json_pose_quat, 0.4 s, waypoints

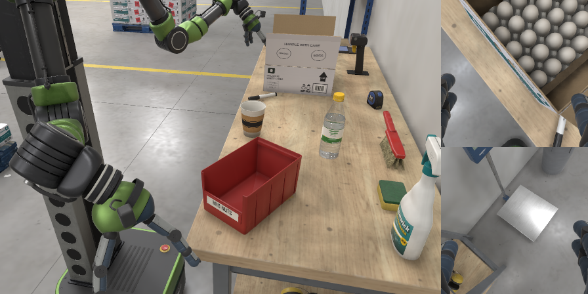R 478 -634 188, 40 -37 -84, -74 -67 -5, 126, tips 0 -75 146, 12 74 147, -12 74 147. L 491 642 185, 30 31 -90, 72 -70 0, 126, tips 0 75 145, 12 -74 147, -12 -74 147. Camera 663 -957 642, -18 83 -53, 98 21 -1
{"right": {"position": [0.478, -0.634, 0.188], "rotation": [0.090, 0.874, -0.394, 0.270], "gripper": 0.126, "thumb": [0.000, -0.075, 0.146], "index": [0.012, 0.074, 0.147], "middle": [-0.012, 0.074, 0.147]}, "left": {"position": [0.491, 0.642, 0.185], "rotation": [0.086, -0.899, -0.380, -0.201], "gripper": 0.126, "thumb": [0.000, 0.075, 0.145], "index": [0.012, -0.074, 0.147], "middle": [-0.012, -0.074, 0.147]}}

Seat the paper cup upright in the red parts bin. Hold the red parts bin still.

{"right": {"position": [0.488, -0.632, 0.191], "rotation": [0.125, 0.880, -0.348, 0.297], "gripper": 0.114, "thumb": [0.000, -0.064, 0.146], "index": [0.012, 0.063, 0.147], "middle": [-0.012, 0.063, 0.147]}, "left": {"position": [0.467, 0.642, 0.187], "rotation": [0.085, -0.902, -0.372, -0.201], "gripper": 0.122, "thumb": [0.000, 0.065, 0.148], "index": [0.012, -0.066, 0.149], "middle": [-0.012, -0.066, 0.149]}}
